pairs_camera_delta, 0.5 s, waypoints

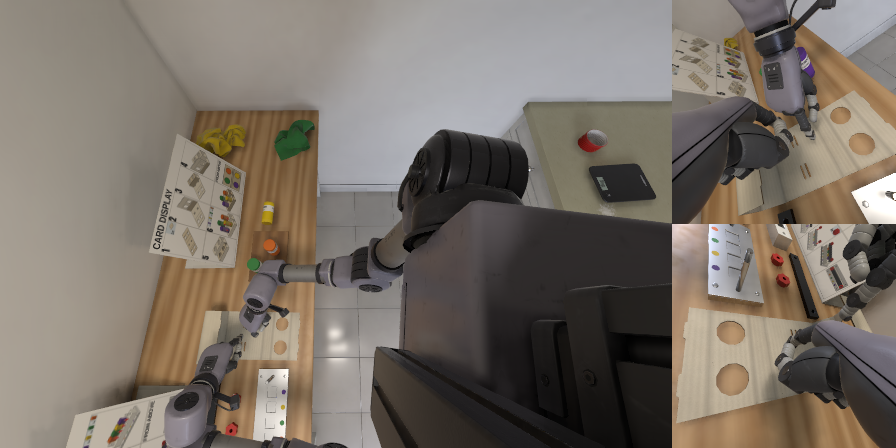R -238 318 865, 11 22 97, -62 78 -10, 0, tips 33 78 94, 26 110 122, 5 40 64, -11 38 59, -27 36 55. L -295 392 736, 1 48 87, 8 87 -48, 0, tips 33 -78 95, 26 -107 124, 5 -40 64, -11 -37 59, -27 -36 54. Base. Camera 1854, 0 -34 -94

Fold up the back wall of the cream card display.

R: position x=-23 y=+18 z=+46 rotation rx=-0.3 ry=-0.6 rz=-0.1 index index_x=+0 index_y=+0 index_z=+0 middle middle_x=+0 middle_y=-1 middle_z=+1 ring ring_x=+0 ring_y=+0 ring_z=+0 little little_x=+0 little_y=+0 little_z=+1 | L: position x=-57 y=+14 z=-8 rotation rx=-0.8 ry=-0.2 rz=-0.7 thumb thumb_x=+0 thumb_y=+0 thumb_z=+0 index index_x=+0 index_y=-3 index_z=-2 middle middle_x=+0 middle_y=+0 middle_z=+0 ring ring_x=+0 ring_y=+0 ring_z=+0 little little_x=+0 little_y=+0 little_z=+0 | base forward=+0 left=+0 turn_left=+0.0
